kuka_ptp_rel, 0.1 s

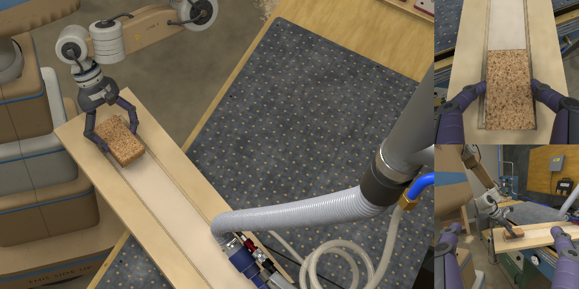R joints 31 43 -29 103 -66 40 128, 308 -103 275, -19 98 -7, 98 19 -4, 126, tips 0 -74 146, 0 74 147. L joints 20 38 -72 130 -27 -105 -146, 282 234 46, 55 25 -80, 41 -91 0, 55, tips 0 39 146, 0 -33 146. Torso joints 655. Camera 1034 137 1369, -45 20 -87, 28 96 8

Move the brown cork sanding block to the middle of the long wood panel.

L: PTP_REL {A1 -0.37, A2 0.06, A3 0.70, A4 0.72, A5 0.67, A6 -0.46, A7 -1.25}
L: GRIP(40.1)
